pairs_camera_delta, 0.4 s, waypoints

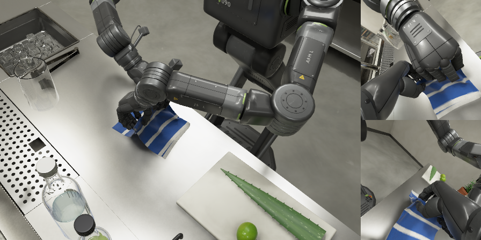R -56 -57 1061, 16 70 69, 81 30 -49, 1, tips 16 41 122, 21 56 125, 4 57 124, -13 53 122, -28 55 109. L -107 4 1011, 13 69 71, 82 33 -47, 1, tips 16 -42 122, 21 -58 125, 4 -58 124, -12 -55 122, -27 -57 109. Camera 862, 0 -63 -78

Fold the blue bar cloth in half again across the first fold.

R: position x=+37 y=-11 z=-66 rotation rx=-5.9 ry=+7.4 rz=-6.1 thumb thumb_x=+0 thumb_y=+7 thumb_z=-3 index index_x=-1 index_y=-6 index_z=-2 middle middle_x=+0 middle_y=-2 middle_z=-1 ring ring_x=+0 ring_y=+0 ring_z=+0 little little_x=+0 little_y=+0 little_z=+0 | L: position x=+36 y=-13 z=-67 rotation rx=-6.2 ry=+7.5 rz=-6.3 grip=-1 thumb thumb_x=+0 thumb_y=-7 thumb_z=-3 index index_x=-1 index_y=+6 index_z=-2 middle middle_x=+0 middle_y=+3 middle_z=-1 ring ring_x=+0 ring_y=+1 ring_z=+0 little little_x=+0 little_y=+1 little_z=+0
